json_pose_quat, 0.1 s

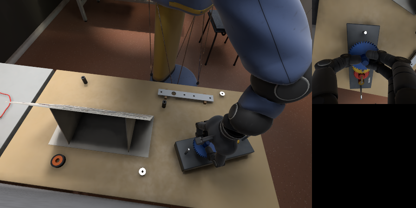R 526 -803 934, -6 6 -100, -76 65 9, 9, tips 0 -18 158, 15 13 160, -15 14 160. Base. Camera 465 -1059 1472, -29 45 -85, 80 59 4
{"arm": {"position": [0.526, -0.803, 0.934], "rotation": [0.017, 0.418, -0.907, -0.040], "gripper": 0.009, "thumb": [0.000, -0.018, 0.158], "index": [0.015, 0.013, 0.160], "middle": [-0.015, 0.014, 0.160]}, "base": [0.000, 0.000, 0.000]}

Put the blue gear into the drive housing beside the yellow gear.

{"arm": {"position": [0.527, -0.803, 0.934], "rotation": [0.017, 0.420, -0.906, -0.041], "gripper": 0.000, "thumb": [0.000, -0.013, 0.156], "index": [0.015, 0.009, 0.158], "middle": [-0.015, 0.008, 0.157]}}
